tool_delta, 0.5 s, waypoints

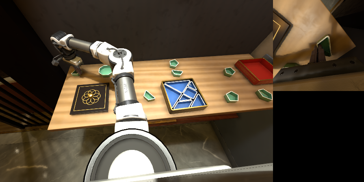R -375 524 533, 0 100 0, -89 0 46, 2. Base. Head -6 54. Camera 547, 0 81 59, 100 0 0

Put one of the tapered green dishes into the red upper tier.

R500500453500500500498
